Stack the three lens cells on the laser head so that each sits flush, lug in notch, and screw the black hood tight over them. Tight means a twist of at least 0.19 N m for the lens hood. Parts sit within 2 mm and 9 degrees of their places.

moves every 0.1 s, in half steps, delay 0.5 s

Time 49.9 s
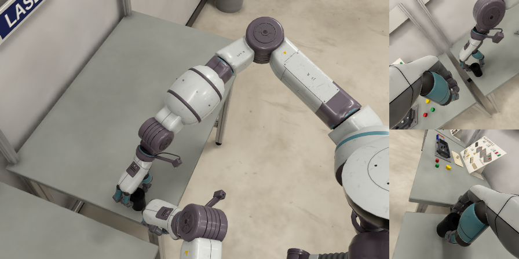C555 R465789386500600500425500433045t521523653i530590655m506588654e564700476 L491753343500600500589500454000t521449653i530434654m506436654e514725218

R534442618501492499500e578512548
R535450619500492497500
R537452621500492497500
R536456624499492499500
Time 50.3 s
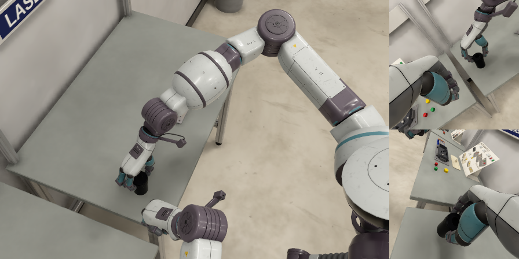C555 R469775401499600500428499430045t521523653i530589655m506587654e576699485 L491753343500600500589500454000t521449653i530434654m506436654e514725218

R538456625500492500500
R538458625501492499500
R538462625501492499500e550514519
R535466625500492497500e547514517
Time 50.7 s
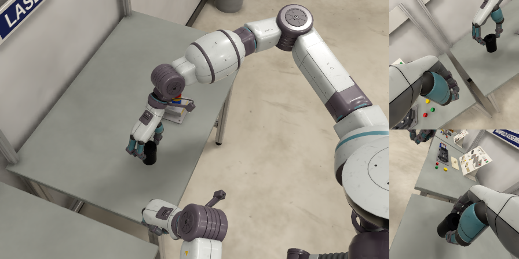C555 R476765424499600500432499426045t521523653i530589655m506587654e592702495 L491753343500600500589500454000t521449653i530434654m506436654e514725218

R536470626500492497500e542512513
R538472628501492499500e536506510
R539476629501492499500t502512498e532508509
R538484625500492497500e522512507
